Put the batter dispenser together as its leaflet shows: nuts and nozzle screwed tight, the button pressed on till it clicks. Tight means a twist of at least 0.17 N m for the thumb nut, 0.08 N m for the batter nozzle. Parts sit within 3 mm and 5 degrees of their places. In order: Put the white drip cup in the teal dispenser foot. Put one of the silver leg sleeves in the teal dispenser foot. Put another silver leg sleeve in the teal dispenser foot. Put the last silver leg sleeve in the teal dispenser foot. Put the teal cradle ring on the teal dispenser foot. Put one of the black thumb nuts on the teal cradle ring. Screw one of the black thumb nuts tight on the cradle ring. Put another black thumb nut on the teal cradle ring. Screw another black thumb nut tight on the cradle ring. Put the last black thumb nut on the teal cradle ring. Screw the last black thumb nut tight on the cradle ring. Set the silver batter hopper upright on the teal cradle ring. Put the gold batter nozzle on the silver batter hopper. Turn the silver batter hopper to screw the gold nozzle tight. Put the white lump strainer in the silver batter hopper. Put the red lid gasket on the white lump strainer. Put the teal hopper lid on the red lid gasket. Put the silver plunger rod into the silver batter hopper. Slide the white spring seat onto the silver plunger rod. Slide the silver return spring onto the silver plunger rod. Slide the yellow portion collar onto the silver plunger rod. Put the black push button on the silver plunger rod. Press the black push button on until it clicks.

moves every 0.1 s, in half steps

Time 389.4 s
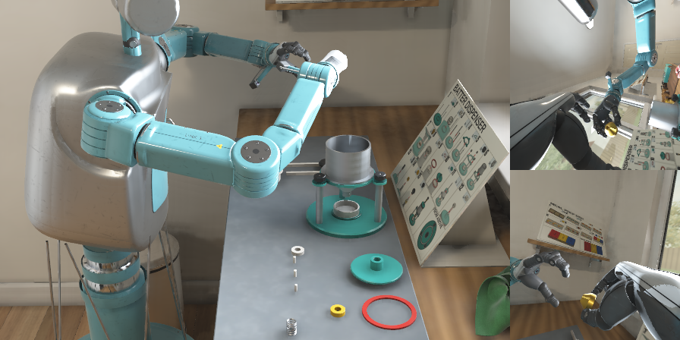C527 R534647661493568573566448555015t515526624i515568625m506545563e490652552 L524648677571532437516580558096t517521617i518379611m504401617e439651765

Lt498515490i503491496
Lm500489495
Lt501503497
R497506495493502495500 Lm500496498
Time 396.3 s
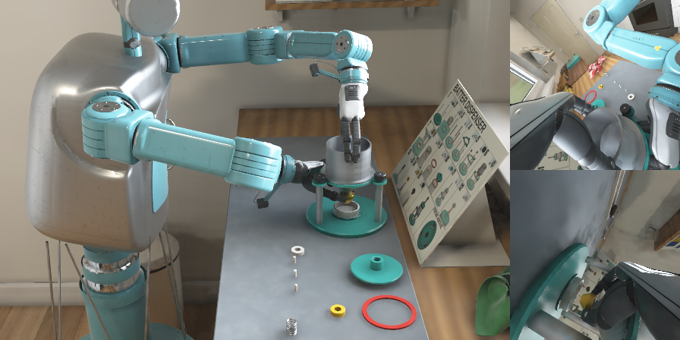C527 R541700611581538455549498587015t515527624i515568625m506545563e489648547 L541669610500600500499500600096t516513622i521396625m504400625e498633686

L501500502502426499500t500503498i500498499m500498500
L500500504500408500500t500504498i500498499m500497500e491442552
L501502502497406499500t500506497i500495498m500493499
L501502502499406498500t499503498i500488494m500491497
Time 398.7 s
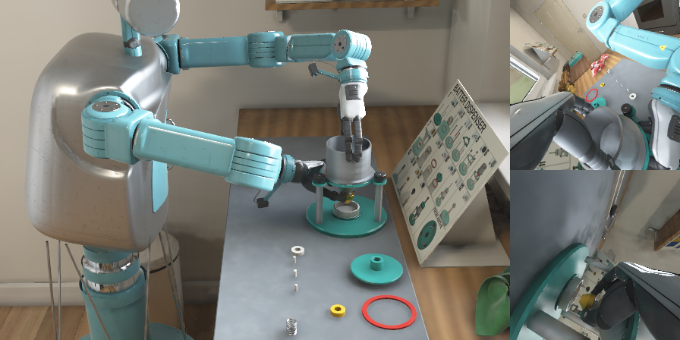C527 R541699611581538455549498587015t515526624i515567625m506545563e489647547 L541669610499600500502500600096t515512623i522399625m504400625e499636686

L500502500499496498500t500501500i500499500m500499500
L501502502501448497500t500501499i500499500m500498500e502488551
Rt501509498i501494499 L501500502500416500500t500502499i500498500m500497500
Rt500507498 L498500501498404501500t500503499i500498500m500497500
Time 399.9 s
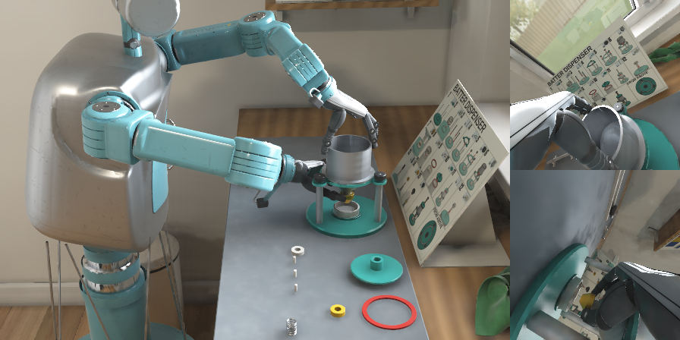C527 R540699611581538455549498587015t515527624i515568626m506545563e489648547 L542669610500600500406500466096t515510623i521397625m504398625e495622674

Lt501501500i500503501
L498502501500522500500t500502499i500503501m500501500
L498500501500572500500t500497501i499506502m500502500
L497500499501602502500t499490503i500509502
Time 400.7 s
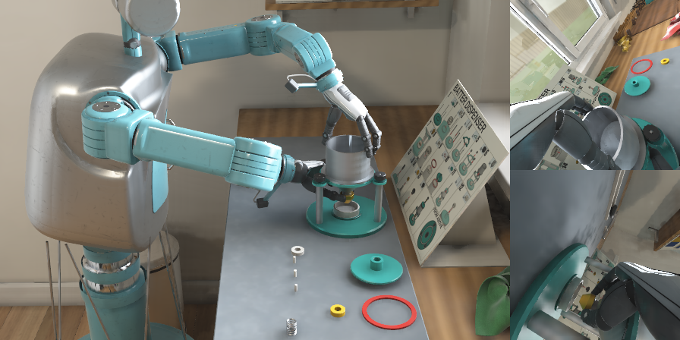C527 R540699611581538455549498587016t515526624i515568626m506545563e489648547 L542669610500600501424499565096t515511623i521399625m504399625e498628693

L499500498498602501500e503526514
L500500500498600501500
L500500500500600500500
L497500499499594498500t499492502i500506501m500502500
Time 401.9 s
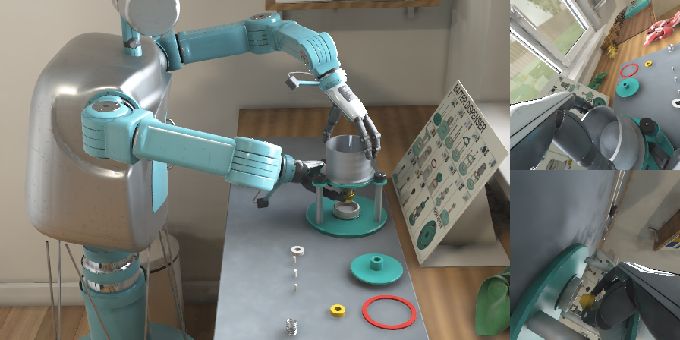C527 R540699611581538455549498587015t515526624i515568625m506545563e489648547 L542670610500600501423499564096t516517620i521389622m504391624e498627695

L500498500500394500500t500501499i500497498
L500498500500390500500e489464427
L500498500500390500500t500494503i500505503m500505503e488484412
L500498500499388498500t500490504i500509505m500511503
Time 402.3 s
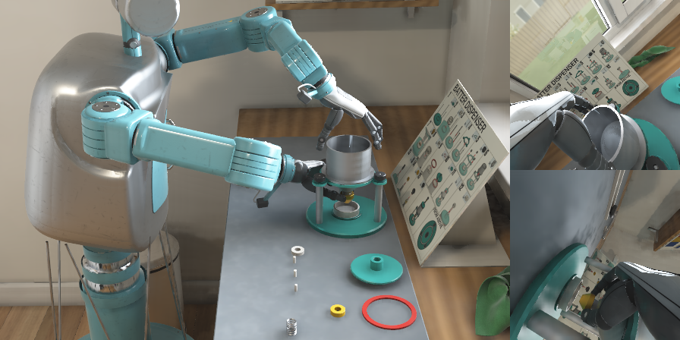C527 R540699611581538455549498587015t515526624i515568625m506545563e489648547 L542669610500600500400500490096t515516622i521390622m504391624e496621681

L497502499500406500500t500488504i500511504m500512502
L497502499502450499500t500489502i500512502m500510500
L498502501503504501500t500503499i500499500m500499500
L500500500501560502500t501499500m500501500
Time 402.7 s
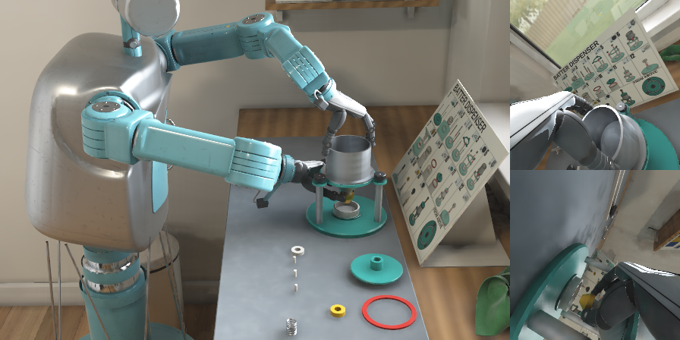C527 R540699611581538455549498587015t515526624i515568625m506545562e489648547 L542669610500600500405500469096t516511623i522395624m504398625e494622671

L500498500500596500500t500495502i499500501m500502501
L500498500500610500500t500491503i499506502
L499500498498610501500t499492502
L499500498499610503500t498487503i500509503m501507500e507528569
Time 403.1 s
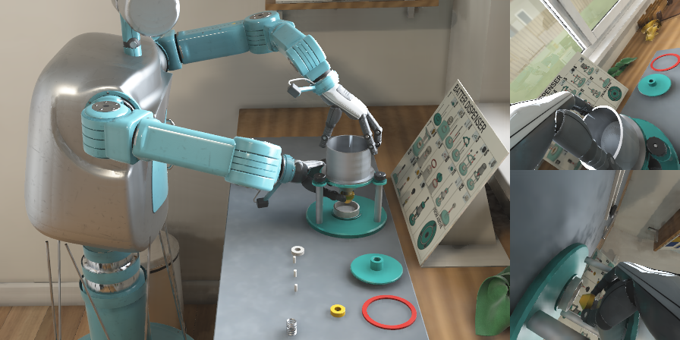C527 R541699611581538455549498587015t515526624i515568625m506545562e489648547 L542669610500600501410500544096t516510624i520395624m503399626e498625689

L500502500498608501500
Rt501508499i500493499m500500501 L500502500498602501500
L500500500498598501500
L499500498500600500500
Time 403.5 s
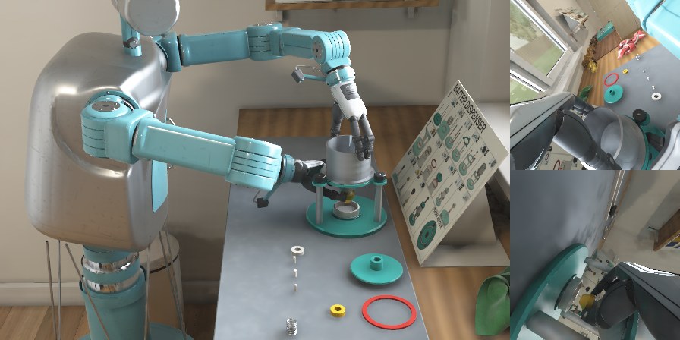C527 R540699611581538455549498587014t515527624i515568626m506545563e489647547 L542669610500600500464500593096t516510624i521396625m504399625e499633694

Ri502492498 L497502499500600500500
L496502497498574501500
L497500499498534501500
Rt501509498i501491498
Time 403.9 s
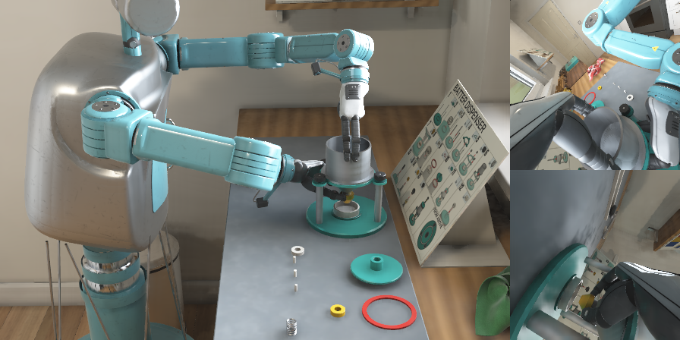C527 R540699611581538455549498587011t515528624i516564625m506545564e489647547 L541669610499600499505501600096t515511623i521396625m504400625e498636684

Ri500494499
Rt501509498i500493498 Lt500489503i501506502
Rt501510498i501491498m500500499 L500502500501498497500t500495501i500503501m500503500
Rt501511497 L502504499502494499500t501500500i499500500m500499500
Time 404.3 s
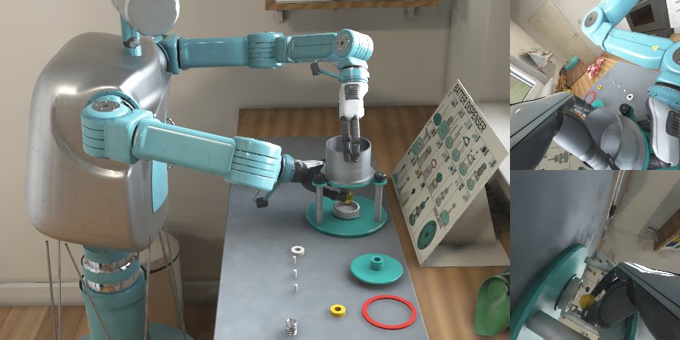C527 R540699611581538455549498587013t515527625i516565625m506545563e489647547 L541669610500600500504500600096t514513623i521396625m504399625e498636685

L502504499500466500500t501500500i500499500
L503504501500428500500t501500500i500498499m500498500e503486562
Ri501489497 L501502502500406500500t500502499i500497499m500497500
L501502502500402500500t500502498i499494497m500496500
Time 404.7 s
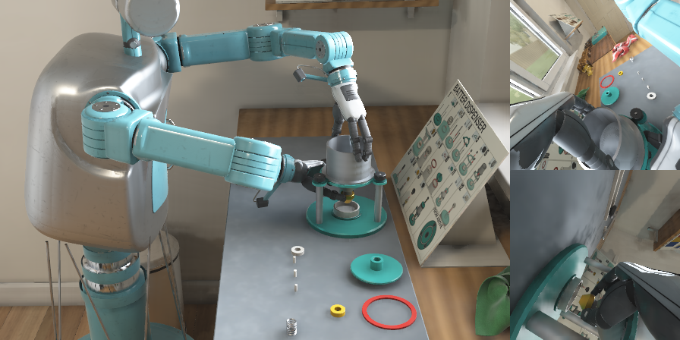C527 R540699611581538455549498587015t515526624i515567626m506545563e489648547 L541669610500600501454499589096t514515622i522394624m504397625e499633693

L501502502499402498500t500505497i499493496m500491497
L501500502499398498500t501502498i499493495
L501500502498394501500t501501500i500494495e494462458
L502500499498392501500i500497497
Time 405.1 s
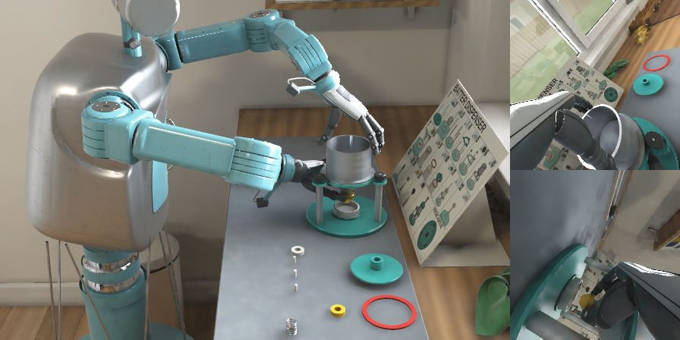C527 R540699611581538455549498587014t515527624i515567626m506545563e489648547 L542670611499600500406499534096t515518620i521387620m504389623e498625691

L502498499500390500500t500490505i500506504m500504502e488476412
L499498498500388500500t500488504i500509506m500510503
L497498499502398499500t500488502i500512505m500512502
L497500499502440499500t500501500i500513503m500511501
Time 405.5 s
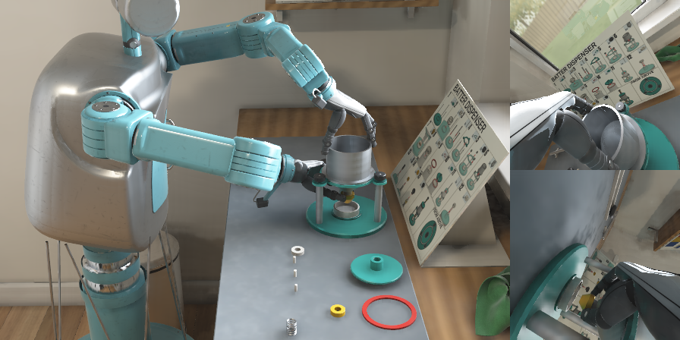C527 R540699611581538455549498587014t515527624i515567626m506545563e489647547 L542669610500600500408500462096t514509623i521395624m504398625e494622672

L500500500500492500500t502501500i500501500m500499500e495492491
L500500500500550500500t502496502i500500501m500499501
L498500496500590500500t501488503i500500501m500499501
R502498499 L499502498501608502500i500504502m500502501
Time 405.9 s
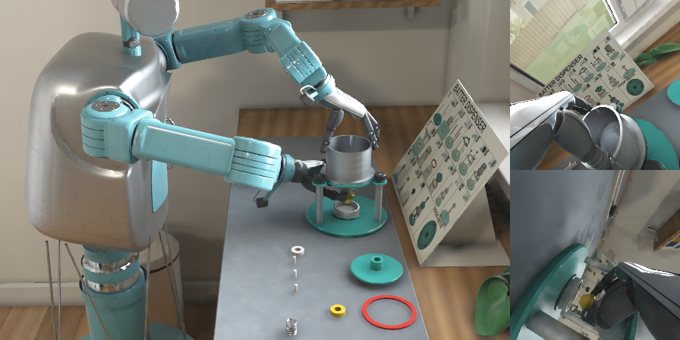C527 R540699611581538455549498587014t515527624i515567626m506545562e489647547 L542669610500600500400500502096t517509624i521394624m504397626e496621679

L500502500501612502500t498489502i500508502m501506500e513520590
L500502500498610501500i500510503m501507500
L497502499499608503500t497490502m501506500
L500502500501604502500t498489502i500508502m500505500
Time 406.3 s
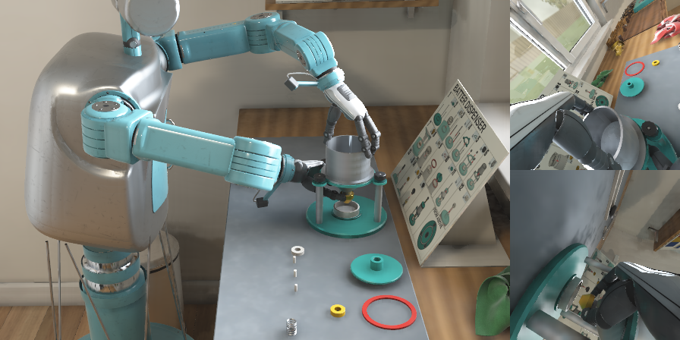C527 R540699611581538455549498587012t515528624i515565625m506545563e489647547 L542669610500600501431500572096t516509624i521396625m504400625e498627694

L500502500499600503500
Rt499508498 L500504500499600503500
R502498499t501509498i501492498 L500504500500602500500
Rt501510498i501490497 L498504501498578501500t499494502i500502501m500502500
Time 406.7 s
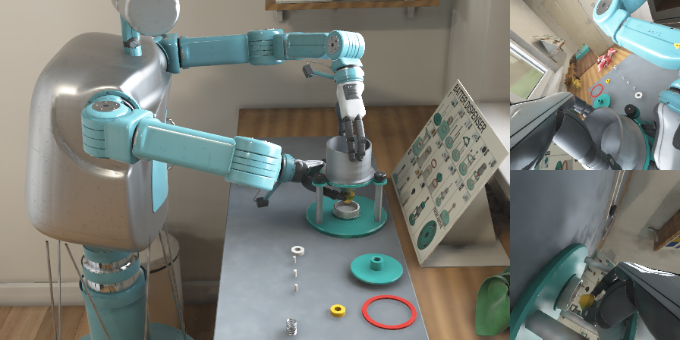C527 R541699611581538455549498587012t515528624i515565625m506545563e489647547 L542669610501600500494500600095t516510624i521398625m504400625e499635689

Lt500499500i500499500m500501500
L498504501501488502500t500499501m500499500e500494513
Ri502490497 L501504502503442501500t500499500i500499499m500498500
L501504502501414502500t501499500i500498499m500498500
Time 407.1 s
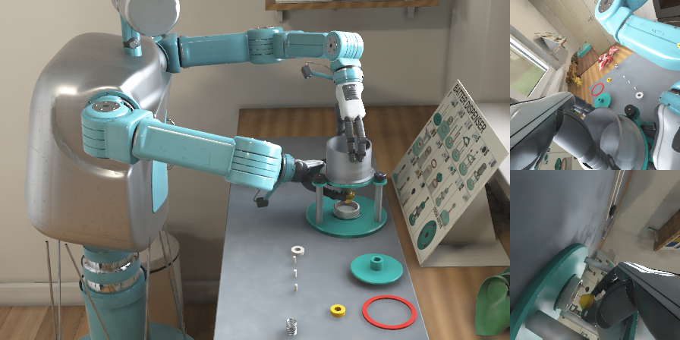C527 R540699611581538455549498587012t515528624i515566625m506545562e489647547 L541669610500600501476499597096t515513623i522395625m504398625e499634690

L501502502500404500500t501499500i499498499m500498500
L503504501500402500500t501505497i499490495m500490497
L504504503500398500500t500507497i498492495m501489497e493452490
L501502502500394500500t500507496i498491493m500493497
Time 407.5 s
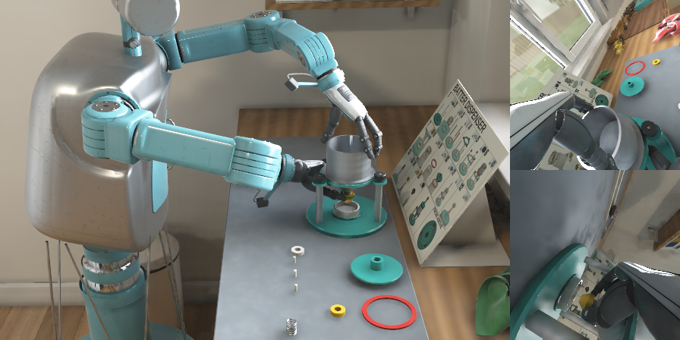C527 R540699611581537455549498587013t515528625i515567625m506545562e489647547 L542669610500600501418499557096t516518620i521390622m504388623e498626694

L500500500500392500500t499502499i499490492m500499499
L501500497499390498500t500495502i500497497m500503501
L502498499499388498500t500486505i501509505m500508503
L500498500500390500500t500487504i501509507m500511503
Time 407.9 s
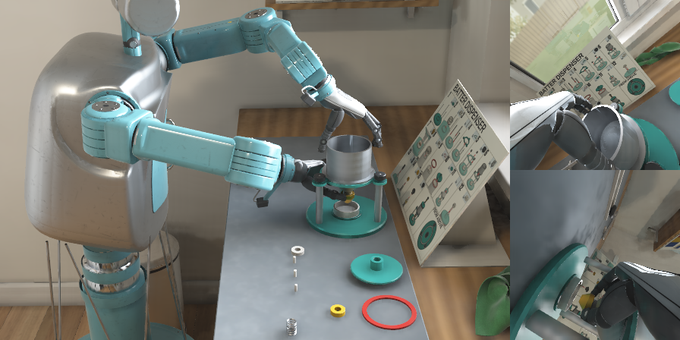C527 R540699611581538455549498587014t515527625i515567625m506545562e489647547 L542669611500600500402500480096t515511623i521388621m504393624e496621679

L497500499500426500500t500492503i500511506m500511502
L496502497500476500500t500507497i500512503
L500500500501534502500t501507497i500504501m500501500
L499500498501582502500t500500499i500499500m500501501
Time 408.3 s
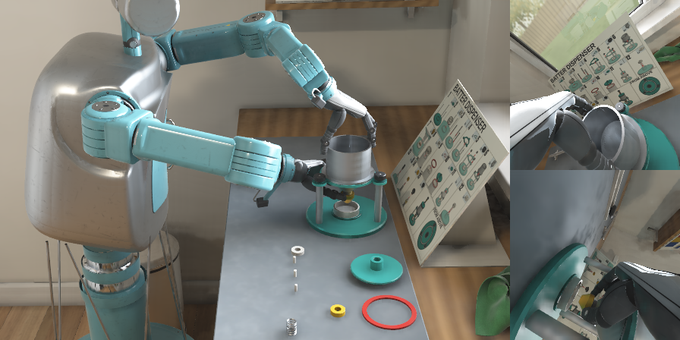C527 R540699611581538455549498587013t515528624i515567625m506545562e489647547 L542669610500600500403500477096t515514621i521397624m504399625e494622673

L498500496500606500500t500494502i500501501m500502501
L497500499500610500500t500491502i500505501m500504500
L497500499500608500500t500494502
L496500497498608501500t500495501i500505501
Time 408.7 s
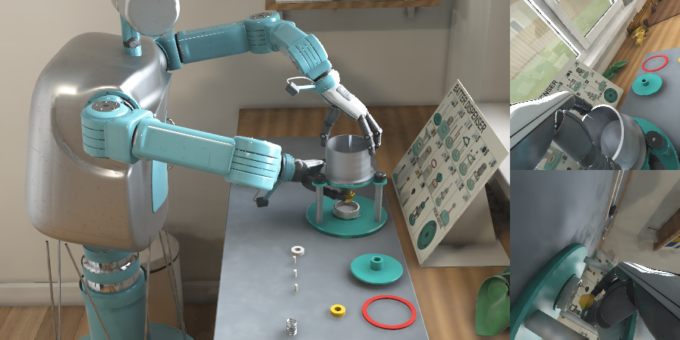C527 R540699611581537455549498587014t515527625i515567625m506545562e489647547 L542669610501600501415500553096t516509623i521397624m503399625e498626691

L499500498499604503500t499493502i500506502m501506500e504534534
R502502499 L500500500501600502500
L499500498500598500500t498488503i501512502m501512500
R502500499 L499502498500600500500t498487503
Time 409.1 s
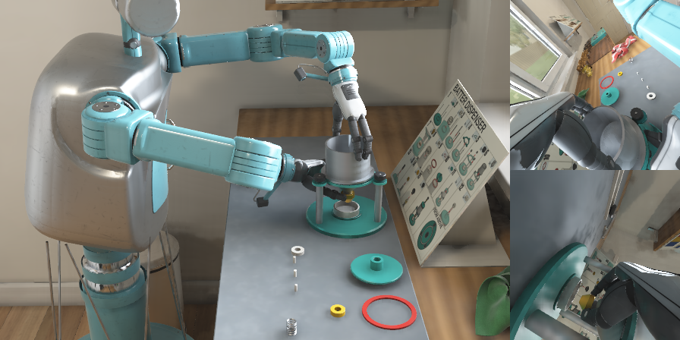C527 R540699611581537455549498587015t515526625i515567625m506545563e489647547 L542669610500600501472499596095t515510623i521399625m503401625e499633693

L497502499500590500500t499491502i500506501m501507500
L497504499498552501500t500497501i500499500m501500500
L498504501499502498500t501499500i500497500m500497500
L501504502501450497500t501499500i500496499m500497500e504492546
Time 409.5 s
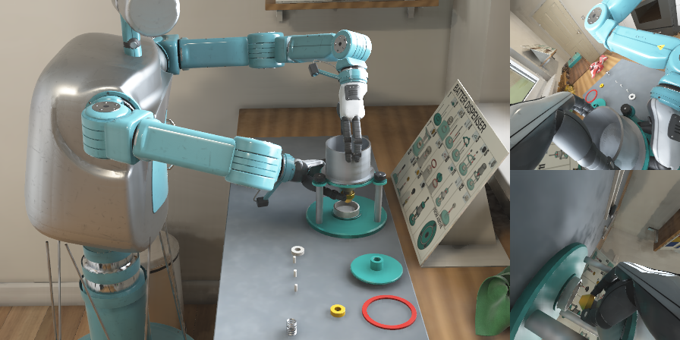C527 R541699611581537455549498587015t515526625i515567625m506545563e489647547 L541669610500600500495500600096t515512623i521396624m503399625e499636686

L501502502502416499500t501500500i500497499m500497500
L501498502500404500500t501502500i500497499m500497500
L503500501497402499500t500505498i500494497m500493499
L502500499497400499500t500507497i500493496m501491497e495456496
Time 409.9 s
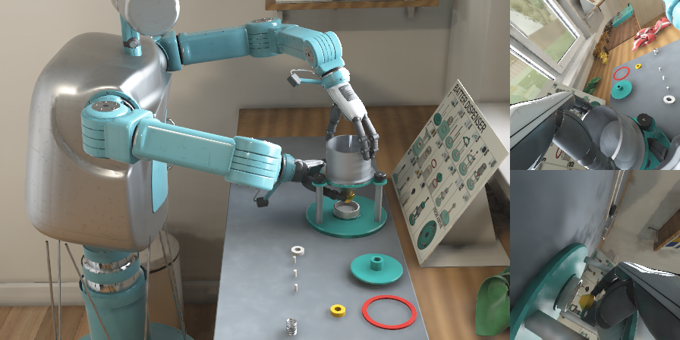C527 R540699611581538455549498587015t515526625i515567625m506545563e489647547 L542669610500600501432499573096t516514622i521392622m503393624e498630695

L500500500500398500500t500504498i500495498m501493498
L500500500500394500500i500499500m501497499
L500500500500390500500t499499500i501500500m500501500e489468422
L500500500500388500500t499493503i500506503m500507502
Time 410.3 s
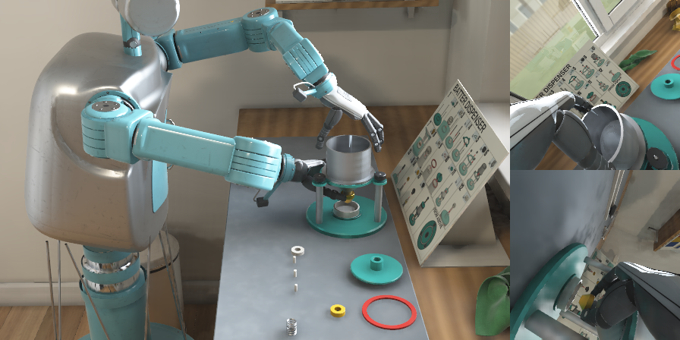C527 R540699611581538455549498587015t515526625i515567625m506545563e489647547 L542669610499600500400499504096t515517621i521389621m504389623e497622685

L500498500500388500500t500488504i500510504m500512502
L499500498502418499500t500489503i500512504m500511502
Rt502514497i501489498 Li500511502m500507501
L498502501500522500500t501501500i500498500
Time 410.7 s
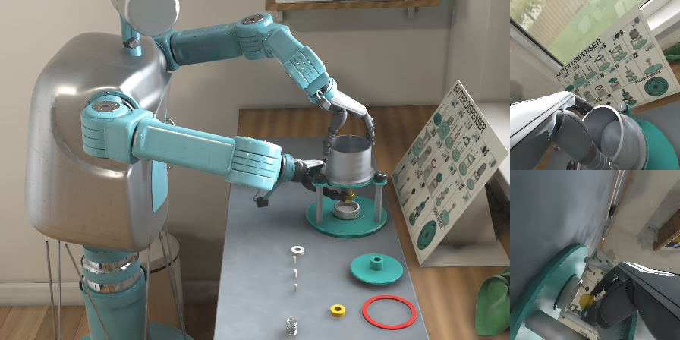C527 R540699611581538455549498587015t515526625i515567625m506545562e489647547 L542669610500600500408500461096t514509623i521398625m504399625e493622669

L500502500500572500500t502497502i499499501m500504501e517492575
R502500499 L499500498500602500500t500492503i500503502m500505501
L498500496501612502500t499489503i500507502
L498502496499612503500m501505500
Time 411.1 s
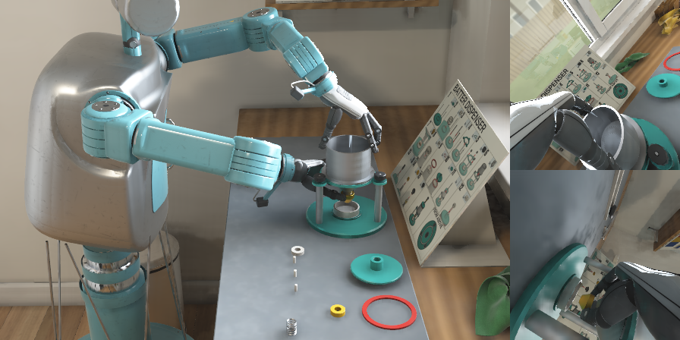C527 R540699611581538455549498587015t515526625i515567626m506545563e489647547 L542669610500600501405500532096t516511624i521395624m503400626e497623686

L496504497499608503500t498490502e507530564
L497504499498604501500m502504500
L497504499501602502500
L498504501501598502500
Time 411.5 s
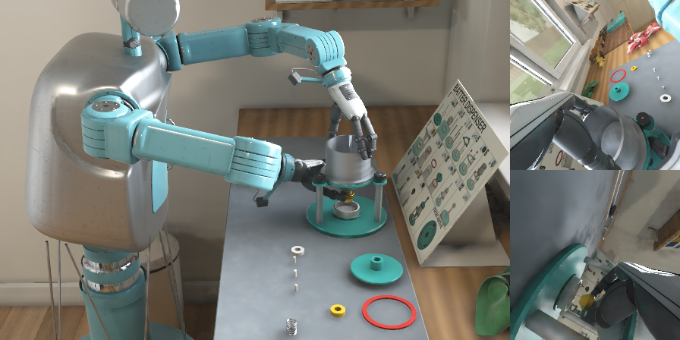C527 R540699611581538455549498587015t515526625i515567626m506545563e489647547 L542669610501600500453500588096t515510623i521395624m504400625e498630695

L497502499501598502500
L498502501501594502500
L498504501501562502500
L498504501501526502500
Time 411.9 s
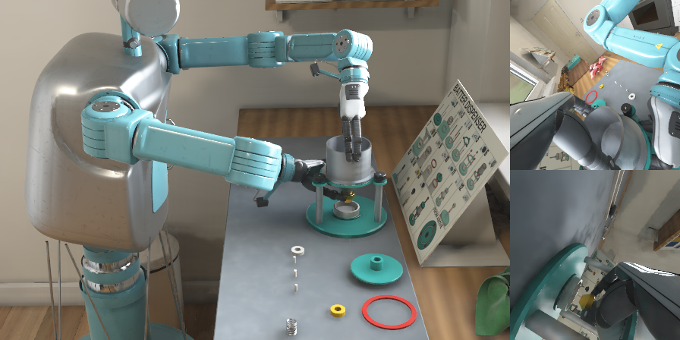C527 R540699611581538455549498587015t515526625i515567626m506545563e489647547 L542669610501600499504501600096t515511623i520396625m504400625e498635686

L496502502
hold
Lt499492502i501504501m500503500
R502500499 L498504501503498501500t500497501i500501501m500501500
L498504501503490501500t501500500i500499500m500499500
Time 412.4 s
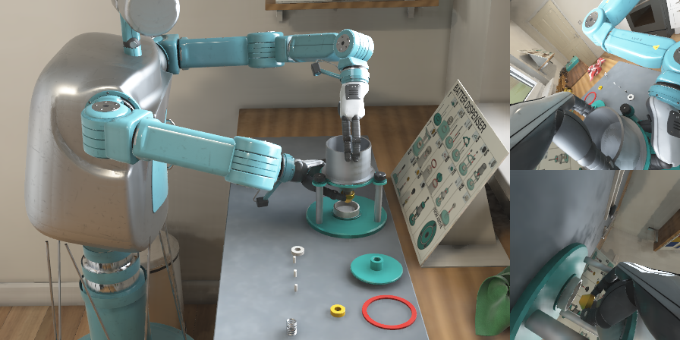C527 R540699611581537455549498587015t515526625i515567626m506545563e489647547 L542669610500600499504501600096t514512623i520396625m504400625e498635685

L501504502502458499500t501501500i500498499
L501504502502422499500t501502500i500498499m500498500e501480563
L500500500500406500500t501502500i500497499m500498500
L500500500500404500500t501504499i500495498m500494500
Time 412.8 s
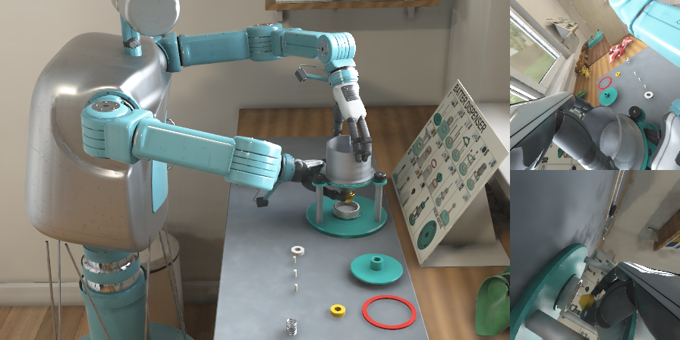C527 R540699611581538455549498587015t515526625i515567626m506545563e489647547 L542669610500600501459499591096t514514622i521393624m504397625e498632694

L500500500500402500500t501506497i500492496m500490497
L500500500498398501500t500504498i501492495m500492497
L500500500497394499500t500501499i501491495m500496498e493458452
L502500499499390498500i501491494
